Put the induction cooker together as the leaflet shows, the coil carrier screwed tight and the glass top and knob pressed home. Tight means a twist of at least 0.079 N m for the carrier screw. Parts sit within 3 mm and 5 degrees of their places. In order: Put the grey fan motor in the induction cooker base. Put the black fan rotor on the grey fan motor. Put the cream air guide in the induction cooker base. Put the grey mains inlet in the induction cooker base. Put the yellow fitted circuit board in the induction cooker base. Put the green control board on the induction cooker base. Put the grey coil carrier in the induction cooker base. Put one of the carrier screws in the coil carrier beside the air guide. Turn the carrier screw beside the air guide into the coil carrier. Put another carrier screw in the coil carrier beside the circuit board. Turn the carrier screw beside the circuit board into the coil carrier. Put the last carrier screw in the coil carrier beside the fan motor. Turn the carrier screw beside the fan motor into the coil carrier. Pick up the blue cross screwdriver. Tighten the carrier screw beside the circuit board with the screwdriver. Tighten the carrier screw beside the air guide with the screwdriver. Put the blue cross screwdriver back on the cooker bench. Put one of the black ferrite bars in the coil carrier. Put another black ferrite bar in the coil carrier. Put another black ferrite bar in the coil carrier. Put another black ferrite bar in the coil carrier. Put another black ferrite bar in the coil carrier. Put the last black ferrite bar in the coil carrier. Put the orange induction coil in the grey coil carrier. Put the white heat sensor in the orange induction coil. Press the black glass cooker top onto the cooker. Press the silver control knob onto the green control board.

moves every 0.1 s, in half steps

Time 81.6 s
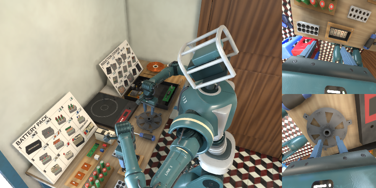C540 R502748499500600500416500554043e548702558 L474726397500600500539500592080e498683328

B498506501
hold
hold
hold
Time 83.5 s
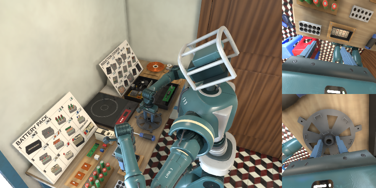C540 R501762497500600500416500554043e550708555 L474726396500600500539500592080e498683326

hold
R502500500
R502500500500500500460
R500500500500500500460
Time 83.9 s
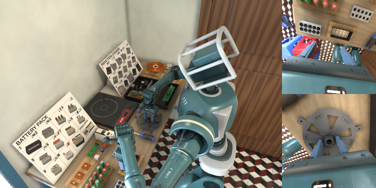C540 R502762497500600500416500554042e550708555 L474726396500600500539500592080e498683326

R500500500500500500460
R500500500500500500467
hold
hold
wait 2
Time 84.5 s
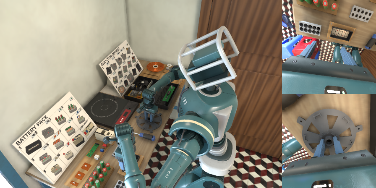C540 R502762497500600500416500554028e550708555 L474726396500600500539500592080e498683326

R500482500
R500464500
R498446500
R499434504
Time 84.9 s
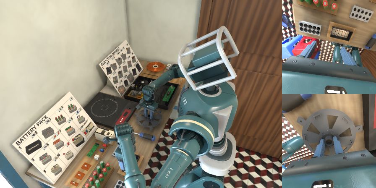C540 R501753497500600500416500554028e549706556 L474726396500600500539500592080e498683326

R500434520
R500446543
R499470571
R498490596
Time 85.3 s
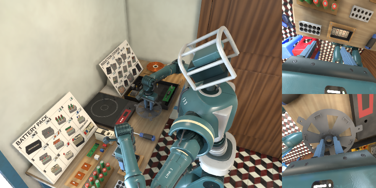C540 R501744509500600500416500554028e553699560 L474726396500600500539500592080e498683326

R498498608
R498500610
R498500610
R498500612
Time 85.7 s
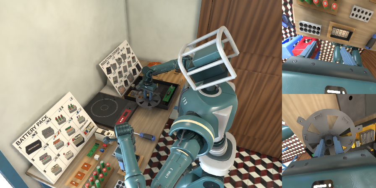C540 R501744533500600499416501554028e566695567 L474726396500600500539500592080e498683326

R498500610
R498500610
R498498610
R498500608
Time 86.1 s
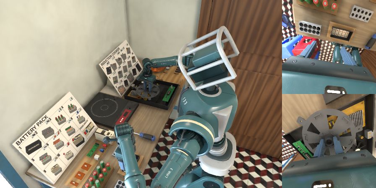C540 R500744557500600499416501554028e574693569 L474726396500600500539500592080e498683326

R499510594
R500522575
R498528545
R499528518
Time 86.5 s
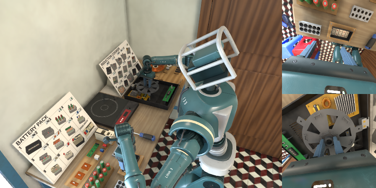C540 R500749571500600499416501554028e575693569 L474726396500600500539500592080e498683326

R499518504
hold
hold
hold
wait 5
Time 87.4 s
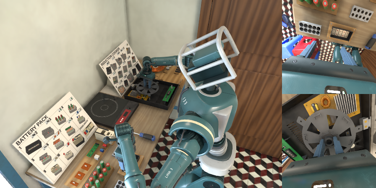C540 R500750571500600500416500554028e575694569 L474726396500600500539500592080e498683326

R502506500
R504512499
R502514500
R500512500
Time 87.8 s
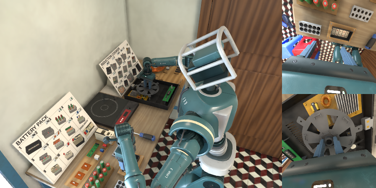C540 R500752571501600499416501554028e575694569 L474726396500600500539500592080e498683326

hold
hold
R500504500
R500498500
R500494500
